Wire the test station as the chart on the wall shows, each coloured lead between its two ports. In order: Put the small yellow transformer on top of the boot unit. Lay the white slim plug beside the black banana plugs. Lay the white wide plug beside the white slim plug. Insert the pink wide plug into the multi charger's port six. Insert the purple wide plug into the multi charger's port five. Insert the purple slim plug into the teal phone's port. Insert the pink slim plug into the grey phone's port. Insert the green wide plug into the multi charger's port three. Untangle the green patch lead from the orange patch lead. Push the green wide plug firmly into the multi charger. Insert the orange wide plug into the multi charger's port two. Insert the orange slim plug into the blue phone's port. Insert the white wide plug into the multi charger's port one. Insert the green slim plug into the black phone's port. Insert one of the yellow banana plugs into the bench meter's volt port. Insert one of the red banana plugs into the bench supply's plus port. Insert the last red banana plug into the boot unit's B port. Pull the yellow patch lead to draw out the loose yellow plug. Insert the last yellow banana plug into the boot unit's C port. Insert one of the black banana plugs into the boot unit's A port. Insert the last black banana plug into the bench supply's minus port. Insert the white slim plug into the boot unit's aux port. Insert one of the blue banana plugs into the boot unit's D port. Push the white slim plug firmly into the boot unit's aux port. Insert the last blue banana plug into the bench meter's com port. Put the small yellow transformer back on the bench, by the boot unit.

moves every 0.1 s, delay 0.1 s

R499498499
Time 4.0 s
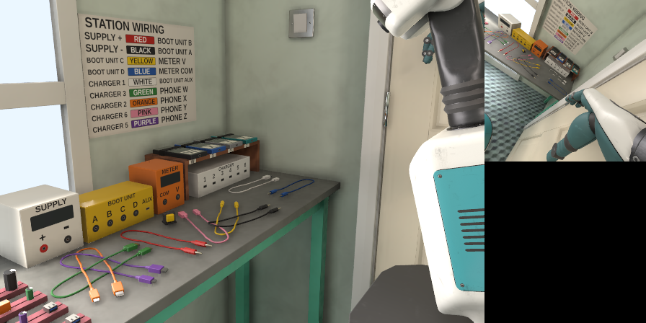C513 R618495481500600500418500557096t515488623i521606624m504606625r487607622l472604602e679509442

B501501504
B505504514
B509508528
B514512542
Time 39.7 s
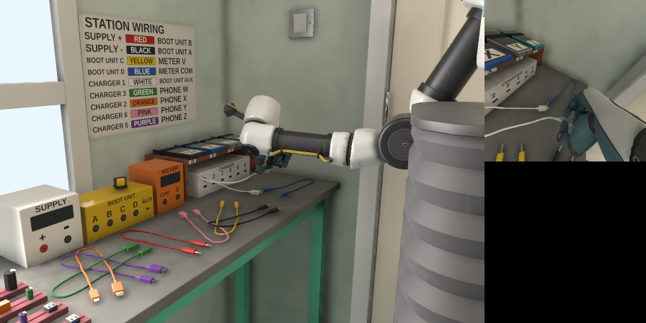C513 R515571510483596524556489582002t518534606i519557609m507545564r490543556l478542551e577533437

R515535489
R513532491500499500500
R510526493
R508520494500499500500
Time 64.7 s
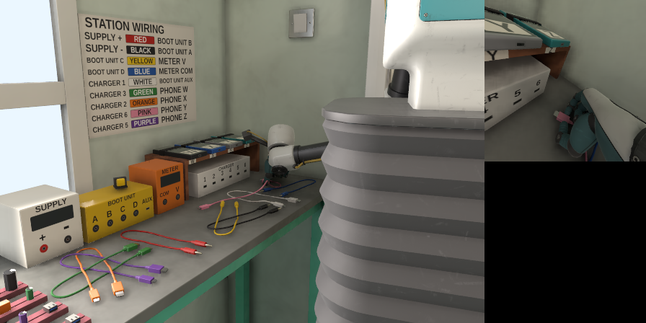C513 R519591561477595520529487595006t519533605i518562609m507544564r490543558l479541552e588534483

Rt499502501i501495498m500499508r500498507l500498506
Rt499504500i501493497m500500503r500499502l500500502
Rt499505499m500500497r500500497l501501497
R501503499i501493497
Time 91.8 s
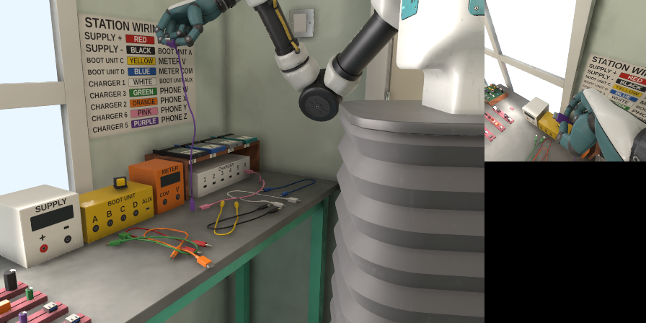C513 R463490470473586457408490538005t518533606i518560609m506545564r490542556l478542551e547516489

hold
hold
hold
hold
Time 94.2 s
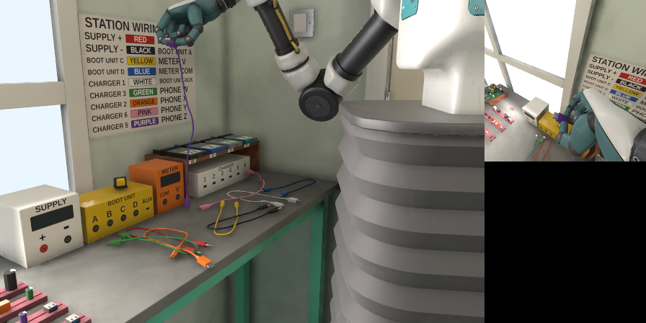C513 R463490470473586457408490538005t518533606i518560609m506545564r490542556l478542551e547516489

hold
hold
hold
hold
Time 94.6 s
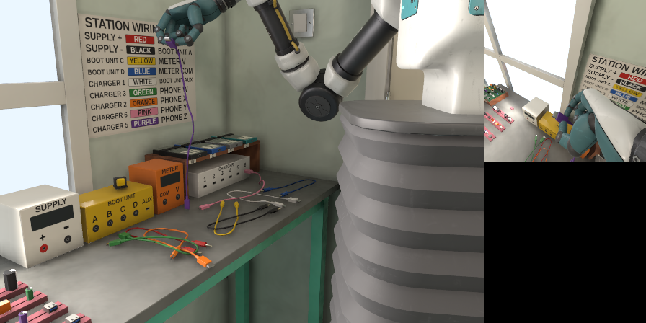C513 R463490470473586457408490538005t519533606i518560609m506545564r490542557l479541552e547516489

hold
hold
hold
hold
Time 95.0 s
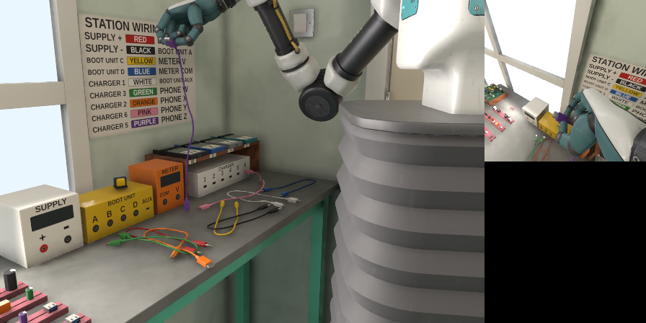C513 R463490470473586457408490538005t519533606i518560609m506545564r490542557l479541552e547516489

hold
hold
hold
hold
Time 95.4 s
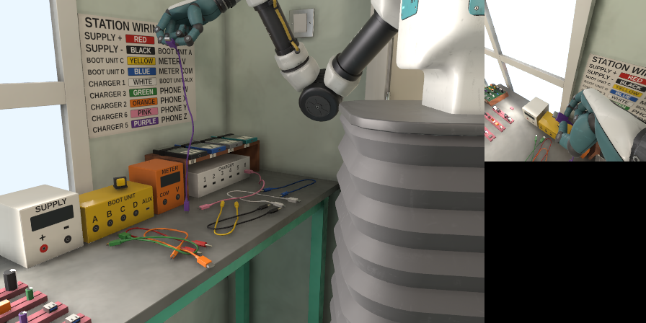C513 R463490470473586457408490538005t519533606i518560609m506545564r490542557l479541552e547516489

hold
hold
hold
hold
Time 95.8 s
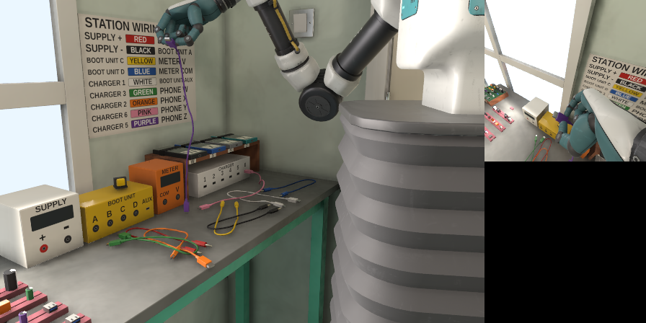C513 R463490470473586457408490538005t519533606i518560609m506545564r490542557l479541552e547516489

hold
hold
hold
hold
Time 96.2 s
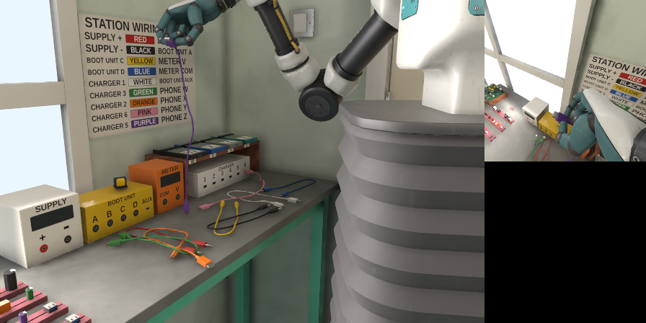C513 R463490470473586457408490538005t519533606i518560609m506545564r490542557l479541552e547516489

hold
hold
hold
hold
hold
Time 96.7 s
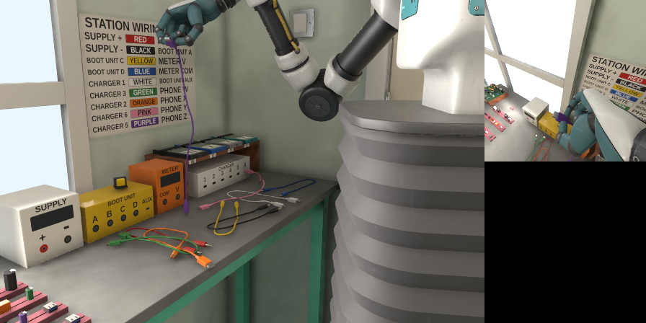C513 R463490470473586457408490538005t519533606i518560609m506545564r490542557l479541552e547516489

R505504505502504499500
R509510513504509498500
R517519524506516497500
R522526533507522496500
R527531539507526495500
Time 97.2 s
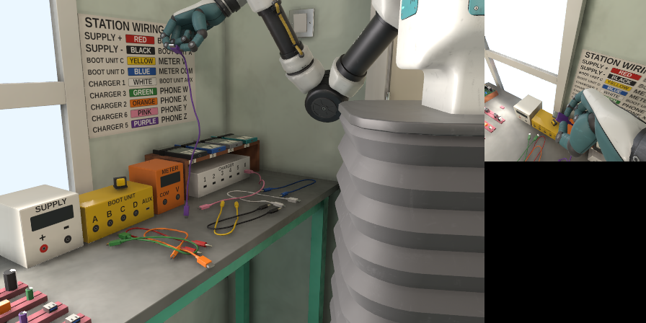C513 R465494476470588464412490547005t519533606i518560609m506545564r490542557l479541552e552517491

R529532540506527495500t499503498
R529532538504529496500t499504497i501494497r499500499
R530532537503530497500t499505497i501493497m500500499r499501499l500501499
R530533535502532498500t499506496i501492496
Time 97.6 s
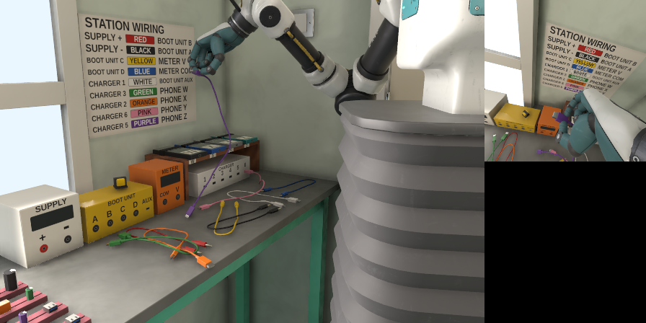C513 R476507493466592482434490574005t519533606i518560609m506545564r490542557l479541552e570516497

R531533535501533499500t500507496r500501499
R531533532500534500500i502491495
R530531531500534502500
R530531530500534503500
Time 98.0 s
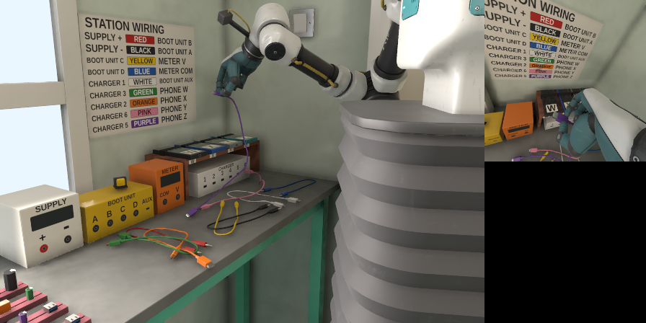C513 R487520508463593499471489595005t519533606i518560609m506545563r490543556l478542551e583516497

R530531530500534504500
R530533531500533504500
R531536533501533503500
R530539534501530501500
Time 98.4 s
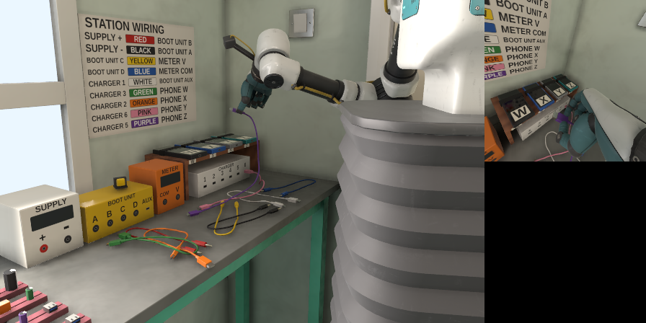C513 R499532521461591516516490598005t519533606i518560609m506545563r490543556l478542551e589520493

R528540534500527499500
R524541535499521497500t500506496i501492496
R519541535497515495500t500507496i501491496
R514544535496506493500
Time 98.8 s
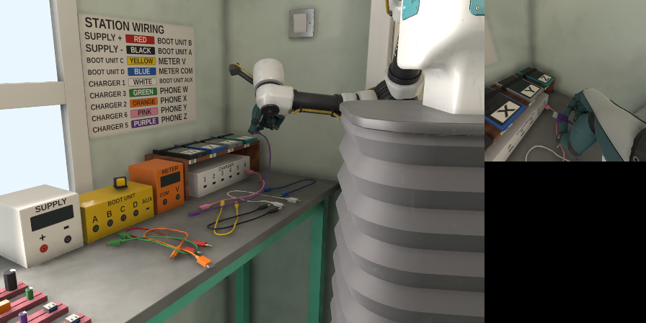C513 R510548535469591528549490586005t519533606i518560609m506545563r490543556l478542551e591521491

R510548533495498492500i502491495
R505549527496491493500
R501546520497486495500
R498535512499486497500
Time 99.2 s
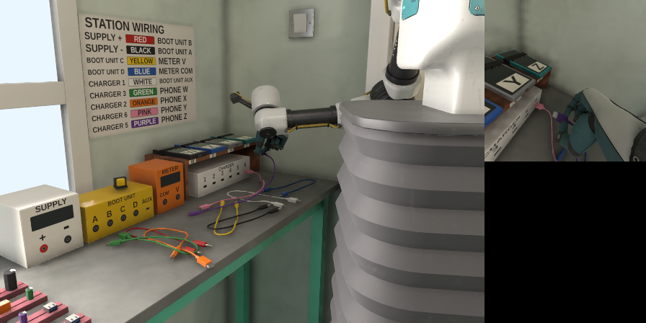C513 R514567549479595523550490586005t519533606i518559609m506545563r490543556l478542551e589521491

R497522506500488499500
R497510501
Rt500506496i501492496
R499499498500499500500t500503497i501495497m500500499
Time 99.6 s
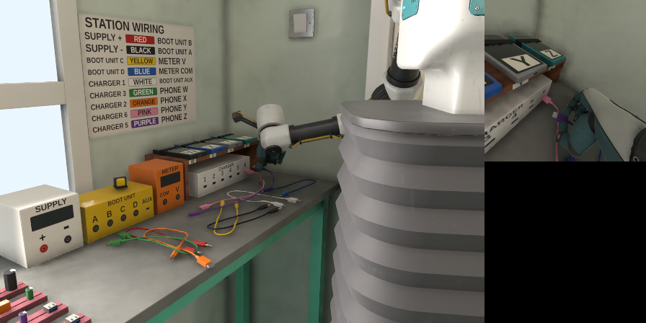C513 R513578552478596519536490593005t519533606i518559609m506545563r490543556l478542551e589523489

Rt499502498i500496498m500501500
Rm500500501
R498499500500501500500r500499501l500499501
R495499501500502499500i501495498
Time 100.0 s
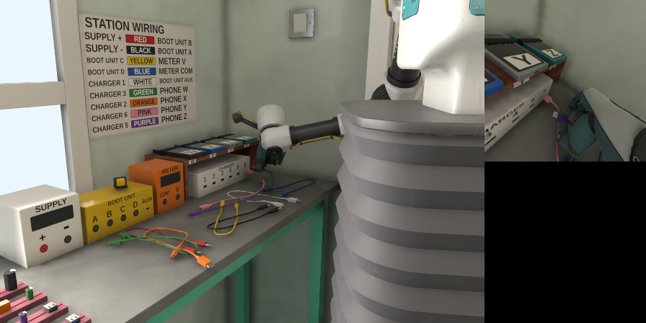C513 R513578552478596519535490593005t519533606i518560609m506545563r490543556l478542551e590523489

R491500503499505497500
R486501506497509495500
R483503507496513493500
R482504508495515493500t500503498
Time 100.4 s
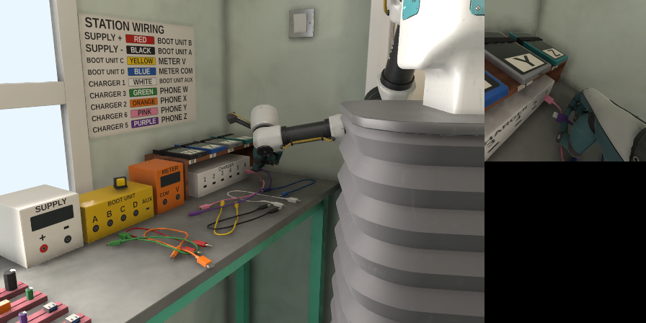C513 R511579553482597518541490591005t518533606i518560609m506545564r490542557l478541552e582525487

R483507506494514493500t500504497i501494497r500501499
R486509506495511494500t500503498i501495498m500500499l501501499
R490509503497507496500t500504497i501494497
R494506502t500503498i501495498
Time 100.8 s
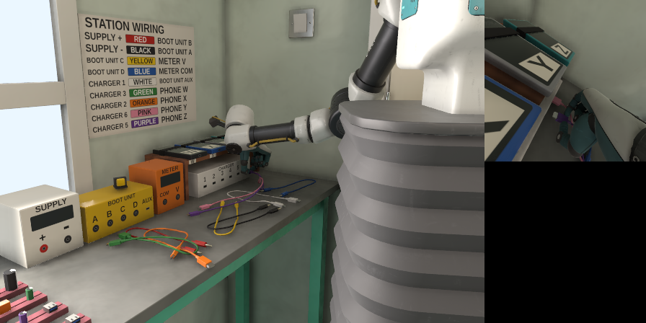C513 R504582556494599513556492583005t518533606i518560609m506545564r490543557l478541552e560526483

R497503500t500502498
R500500500m500500501
Rl500499501
Rr500500501
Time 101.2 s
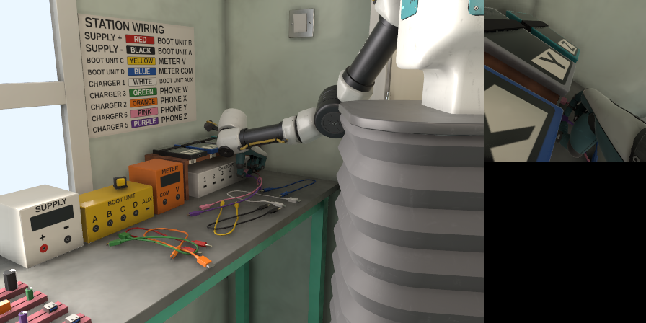C513 R503585557496599513558492581005t519533606i518560609m506545563r490543556l479542551e554525482

hold
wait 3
R501498500
hold
hold
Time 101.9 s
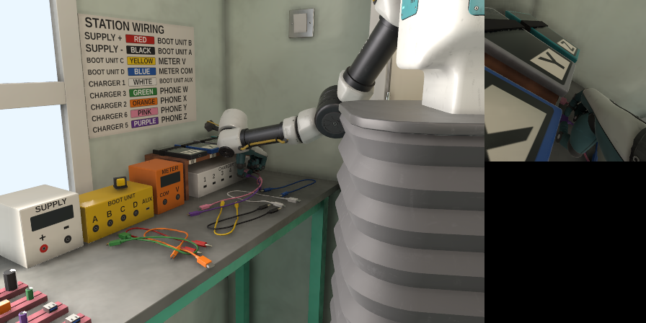C513 R503585557496599513558492581005t519533606i518560609m506545564r490543557l478541552e554525482

hold
R499497500
R497497501
R496498501
R496498501
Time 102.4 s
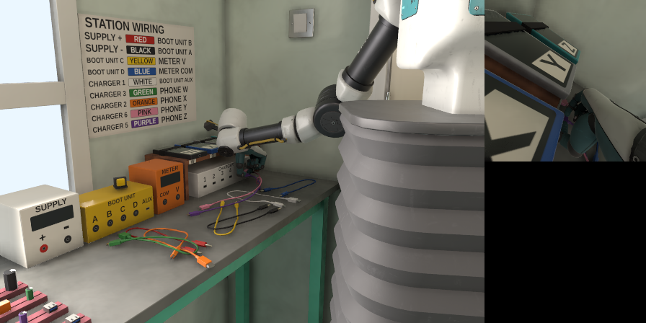C513 R502585558496599513558492581005t519533606i518560609m506545564r490543557l478541552e553524482

R496498502500503500500
R496498502500505500500
R497498500500505501500
Rt501503498i501494497r500500499
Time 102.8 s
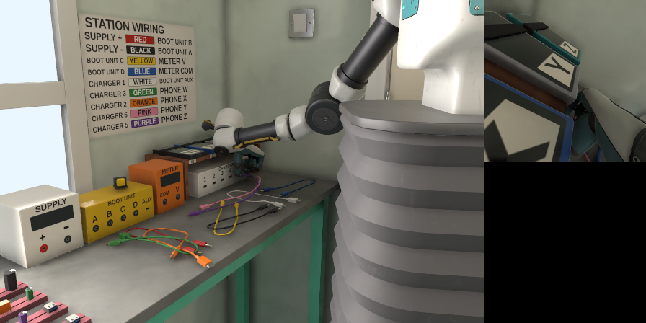C513 R501585559497599513561492579005t518533606i518560609m506545564r490543557l478541552e549523482

R499498500t501504498i501493497l500501499
R499498500t501505497i501492496m500500499
hold
Rt502511494i503486492m500500501l501500500
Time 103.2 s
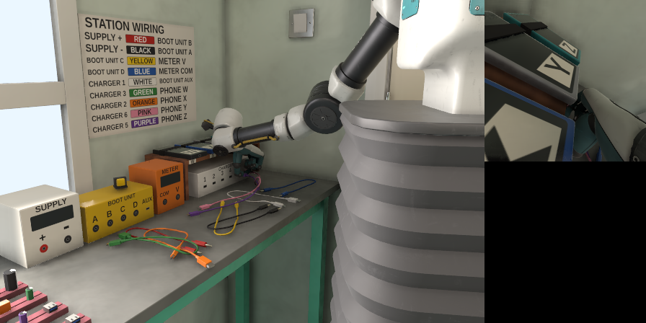C513 R501585559496599513562492578005t517533606i518560609m506545563r490543557l478542551e548522482

R497498501500502500500t503519488i504480486m500500501
R496497502500503500500t504520487i505478484
R495497502500504500500t504522486i504477484m500500499
R495497502
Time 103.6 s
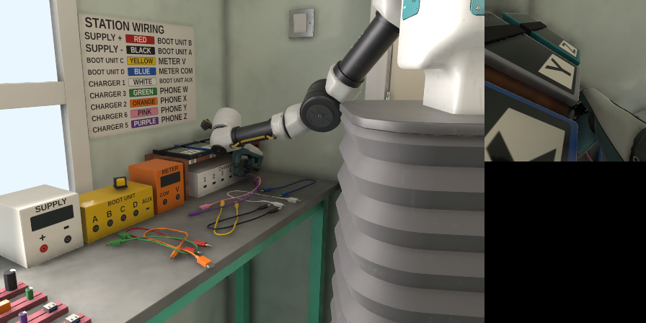C513 R500585559497599512564493576004t517533606i518560609m506545564r490543557l478542551e546521481

hold
Rr500500499
hold
hold
R498497501t503512493i503487493
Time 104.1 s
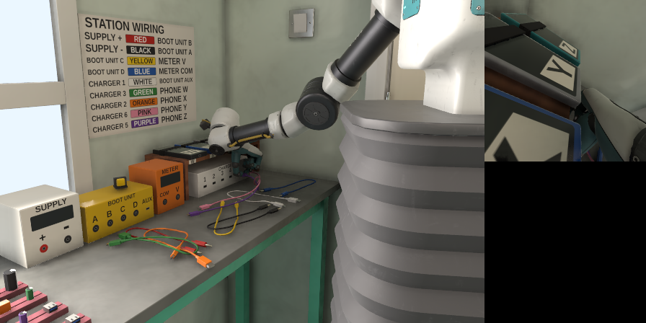C513 R500585559497599512566492575004t516533606i518560609m506545563r490543556l479542551e544520481

R499497500t501500500i500499500r500500501
R500497500t500497500i499502500
R502498499501500501500t500495500i499505500
R506500495505496504500t500494502i499507499m500499503r500499502l500499501
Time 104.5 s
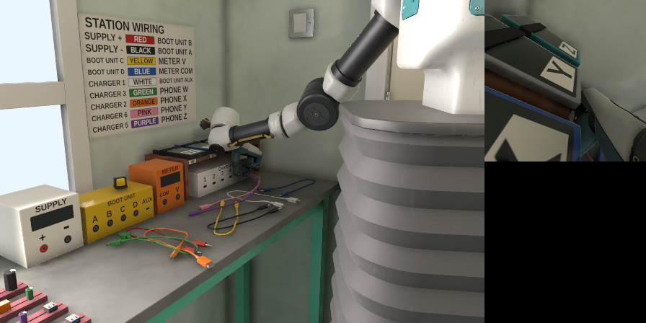C513 R500584559497599513565493575006t516532606i518561610m506545563r490543557l479542551e544520481

R511501491509491507500t501497500i500504498m500499506r500500503l500498504
R514501489511488510500t501504500i500494499m500499510r500498509l500498508
R511500492508490508500t501506499i500494499m500500508
Ri501495500
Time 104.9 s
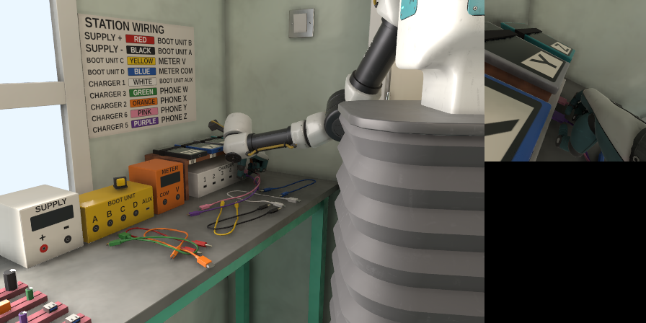C513 R503585557485596522557490581008t517530607i518562608m506543571r490541563l478539557e559527481

Ri501494500
Rt500501500
Rt500502500i500494500
Rt500503500i500495499
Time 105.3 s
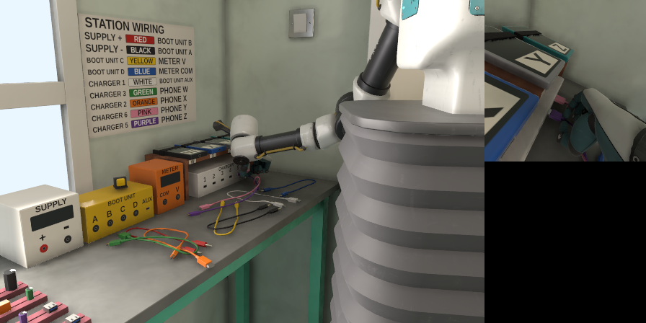C513 R503585557483596523556490583001t517534607i519555608m506544574r490541566l478539560e565528481

Rt500503500
R500498499t500504500
Rt500501498i500497498
R498498500t500504497i501495497m500500499r500500498l501500499
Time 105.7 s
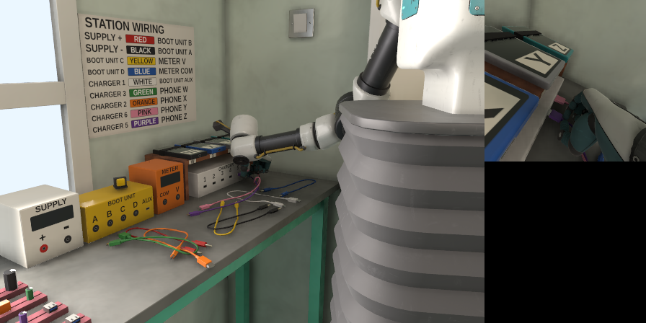C513 R503585557483596523556490582000t517537607i519553608m506544574r490541566l478539560e565528481

R497498501500501500500m500500498l501500498
R495498501500502500500t501504498i501495497m500500498r500500498
R493497502t501505498i501494497m500500498r500500498l500500498
R491497503501502500500i501493497m500500498
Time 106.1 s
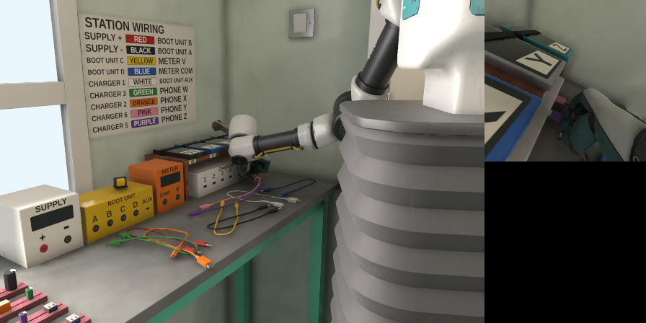C513 R503585557484596523557490581000t517537606i519552608m506544572r490541564l479540558e563528481

R490497504501502501500t502506497i502493496m500500498r500500498
R488497505501502501500
Rt502507496i502492495m500500499l500500499
R489496503500500501500
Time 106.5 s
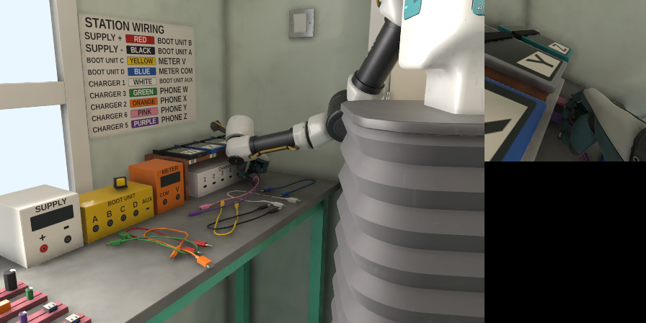C513 R503586558485596524560489579000t518536606i522553608m506544570r490540562l479540557e560527480

Rt500509496i498491495m500500499r499501499
Rt500511495l500501499
Ri497492495m500500499r500501499
R489496501t503511495i500490494m500500499
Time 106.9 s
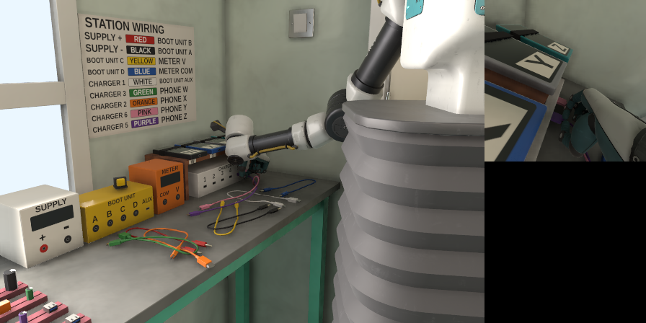C513 R503586558485596524560489579000t515536606i520552608m507544569r490541561l478540555e558527480

R494496499t503507496i500493495m500500501r500500501l501499500
R499497496t502499500i499502498m500500503r500499503l501499503
R501497495t502493501i498512500m500500505r500499505l501498503
R502497495t502491502i499513500m500500502r500499503
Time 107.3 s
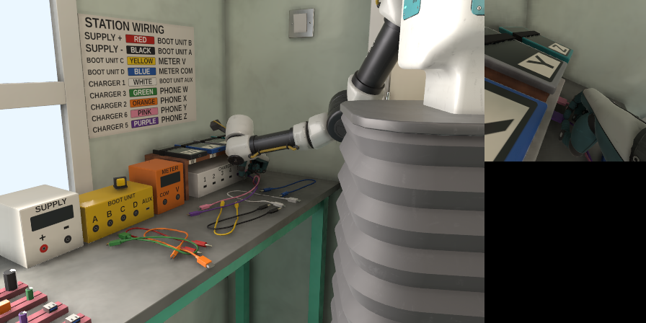C513 R502585558484596524560490580000t517537605i519554607m507544571r490541563l479539557e560527480

R503491496i498512501m500500503r500500502l500500502
R504485496t500497500i499504500
R507481491500499500500
R508480483500497500500
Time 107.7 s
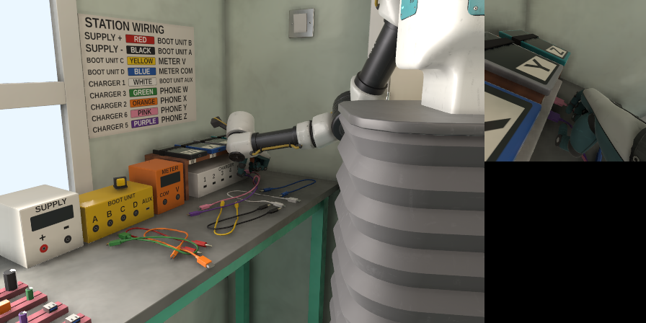C513 R503582556484596524559490580012t518529607i517567608m507544574r490540566l479539559e563528481

R501478470500490500500i500499500
R492477459500483500500
R482480452500475500500
R476485450500471500500
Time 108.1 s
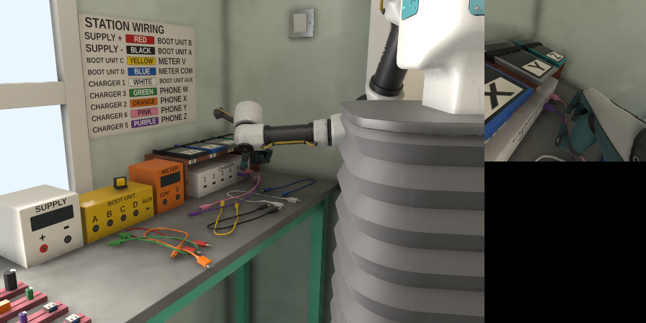C513 R503574544480596522546490588012t517528607i517566608m507544574r490540566l479539559e574529481

R474490454500469500500
R474492457500469500500
R474495459500468500500
R474498457500468500500
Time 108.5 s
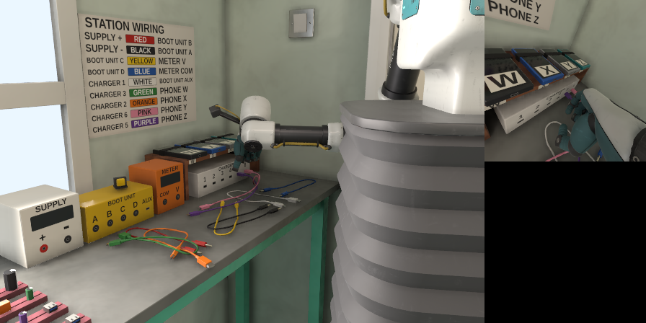C513 R493570526474596512507489599012t517528607i517566608m507544574r490540566l479539559e582533474

R475502456500468500500
R475504455499469501500
R474508453499470501500
R473511452500472501500
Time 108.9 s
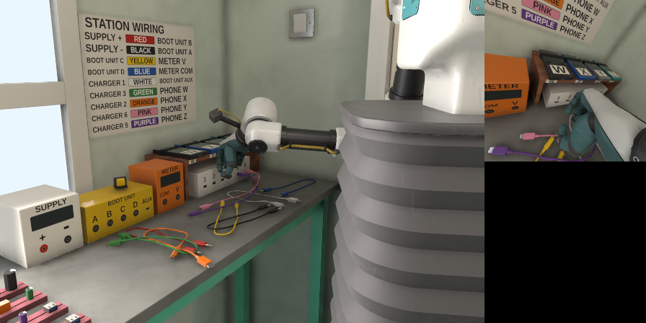C513 R484572509471596500466489593012t517528607i517566608m507544574r490540566l479539559e584536467

R474515456500479500500
R477518463500486500500
R485518475499493500500
R492515485
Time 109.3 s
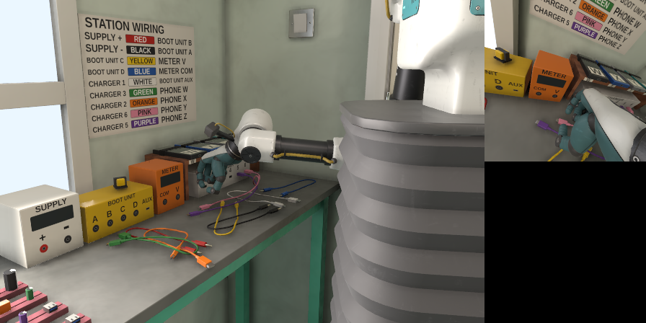C513 R475578492472596493443489582012t517528607i517566608m507544574r490540566l479539559e581540455

R497509494
hold
hold
hold
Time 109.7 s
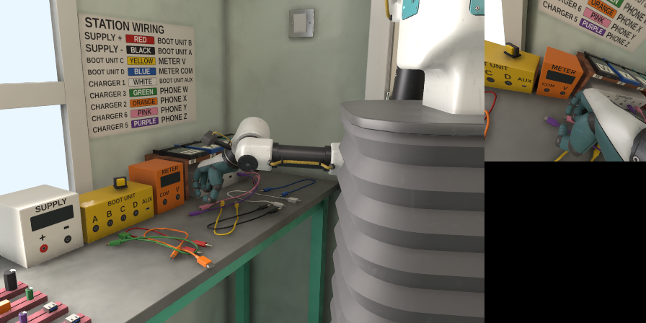C513 R474581490472596492442490581012t517528607i517566608m507544574r490540566l479539559e579541451

hold
hold
R499499499
hold
hold
R500499499
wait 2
R497505497
R493511495500501500500
R490515494500502500500
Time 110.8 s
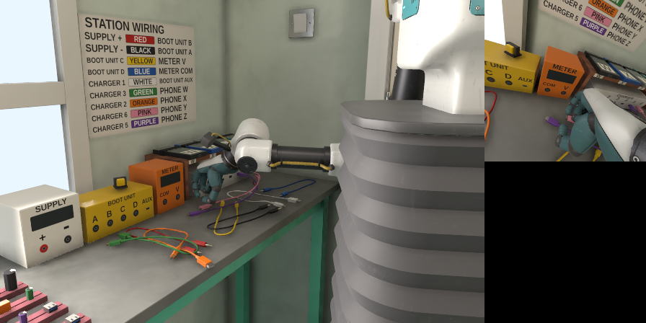C513 R473583490472596492442490581012t517528607i517566608m507544574r490540566l479539559e578541450

R490515494501502501500
R494515497
R497514499500501500500
R500510500
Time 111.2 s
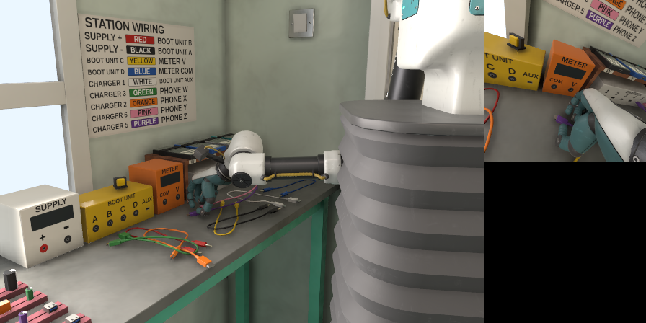C513 R470589488471595493444489582012t517528607i517566608m507544574r490540566l479539559e575541447

R500506500
hold
hold
hold
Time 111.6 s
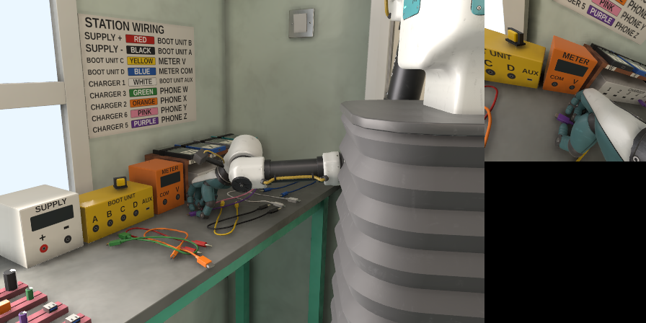C513 R470591488471595493445490583011t518529606i517566608m507544574r490540566l479539559e574541447

Rt500504501i501495500
hold
Ri501495500
Ri500495500
Ri500495500
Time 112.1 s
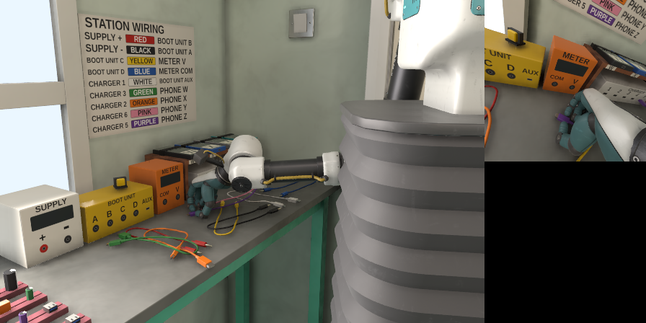C513 R470591488471595493445490583005t518533606i518560608m507544574r490540566l479539559e574541447

Rt499498501i500495500
Rt499499500i500499499m500500499
R501502499t500503498i501497497m500500497r500500498l500500498
Rt500506497i501495496r500500497
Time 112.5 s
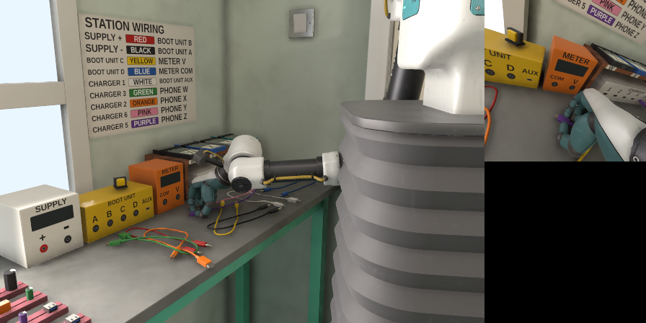C513 R470591488471595493445490583003t518532605i518557608m507544574r490540566l479539559e574541447

Rt500506498m500500497l501500497
R500499500t499506498i501492497m500500497r500500497
R500496500t500506498m500500497r500500497l501501497
R500493500m500500497r500500497
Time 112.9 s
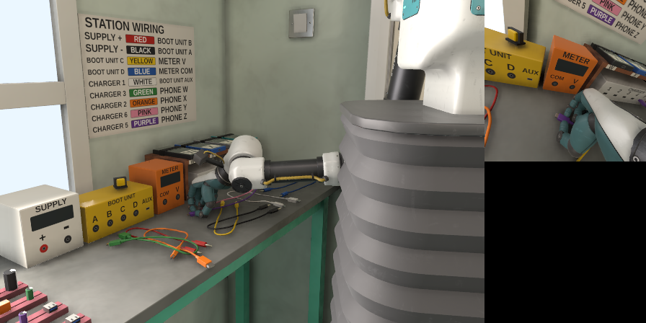C513 R470591488471596493445490583002t518534605i518558608m507544570r490540562l479539556e574541447

R500489499t500505498i501494497m500500497r500500497l500500498
R501485498t500503499i501496498m500500497r500500497l500500498
R501482498t500502499i501497498m500500497r500501498
R501485499m500501498l500501499
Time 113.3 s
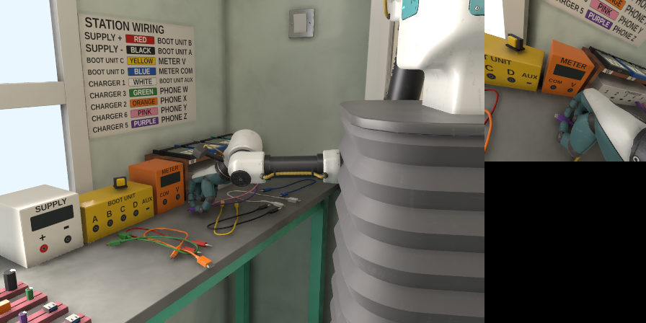C513 R470587488471596493445490583002t518534606i519557608m507544566r491540559l479540553e574541447

R500491500r499502499
Rl500501500
hold
hold
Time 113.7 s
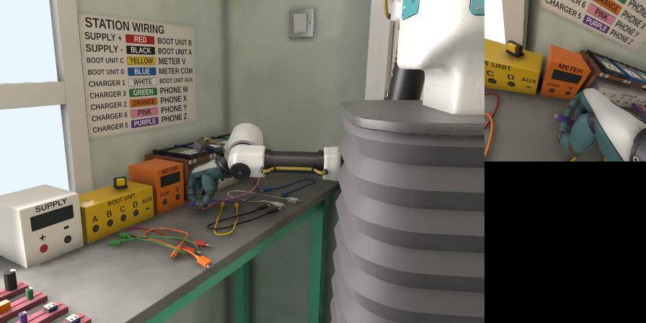C513 R470584488471596493445490583003t518534606i519557608m507545564r490542558l478541553e575541448

R502491500500502500500
R505481501500504500500
R509466505501509500500
R512455508501513500500
R515447511500517500500t500503498i500496498
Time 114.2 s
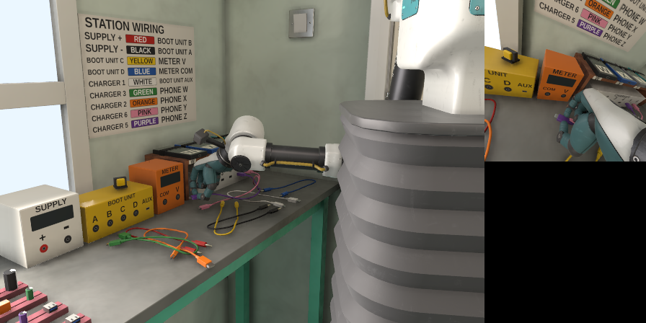C513 R472578489471596495449489585003t518534606i519557608m507545564r490542558l478541553e576541448

R516444512500520500500t500504498m500500499l500500499
R517445514500523500500t501505497i501495497r500501499l500501499
R517446516500524500500i501494497
R516451516500523499500t501507496i502493496m500500499r500501499
